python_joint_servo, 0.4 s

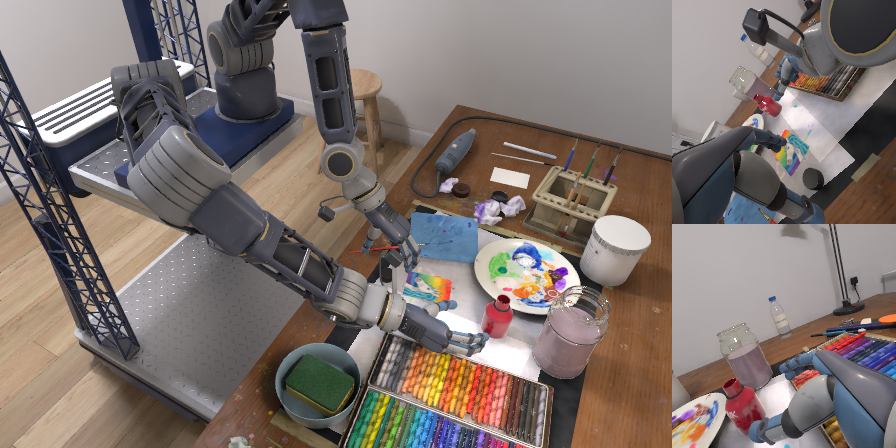R joints 40 77 38 96 -36 -42 53, 854 -153 66, 54 77 -34, 82 -58 0, 66, tips 12 0 104, 20 79 105, 5 79 105, -9 34 55. L joints -26 45 2 117 50 -23 -25, 675 -74 63, 0 0 -100, -100 0 0, 81, tips 13 8 104, 20 -85 105, 5 -87 105, -9 -34 55. Torso joints 526. Camera 914 -693 734, -37 65 -67, 87 49 -1
right.servo_j([0.703, 1.346, 0.659, 1.670, -0.637, -0.734, 0.929])
right.gripper.move(0.066)
right.move_thumb(0.012, 0.000, 0.104)
right.move_index(0.020, 0.079, 0.105)
right.move_middle(0.005, 0.079, 0.105)
right.move_ring(-0.009, 0.034, 0.055)
left.servo_j([-0.460, 0.786, 0.036, 2.036, 0.864, -0.409, -0.434])
left.gripper.move(0.081)
left.move_thumb(0.013, 0.008, 0.104)
left.move_index(0.020, -0.085, 0.105)
left.move_middle(0.005, -0.087, 0.105)
left.move_ring(-0.009, -0.034, 0.055)
torso.move(0.526)

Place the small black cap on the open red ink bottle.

right.servo_j([0.592, 1.417, 0.661, 1.551, -0.574, -0.723, 0.903])
right.gripper.move(0.070)
right.move_thumb(0.012, -0.003, 0.104)
right.move_index(0.020, 0.081, 0.105)
right.move_middle(0.005, 0.081, 0.105)
left.servo_j([-0.407, 0.877, 0.084, 2.015, 0.761, -0.476, -0.367])
left.gripper.move(0.048)
left.move_thumb(0.013, -0.016, 0.105)
left.move_index(0.020, -0.069, 0.105)
left.move_middle(0.005, -0.070, 0.104)
left.move_ring(-0.009, -0.034, 0.054)
